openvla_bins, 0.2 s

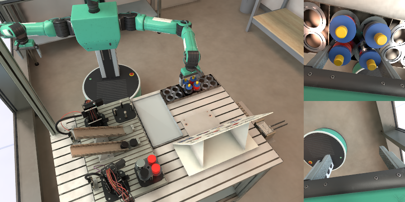R -811 -302 1534, 0 61 79, -99 12 -9, 110. L 237 -125 1472, 1 62 79, -92 31 -23, 102. Base. Camera 1926, -1 -62 -78

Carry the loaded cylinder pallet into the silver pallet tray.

128 128 128 128 128 128 255 128 131 131 128 128 128 197 128 128 128
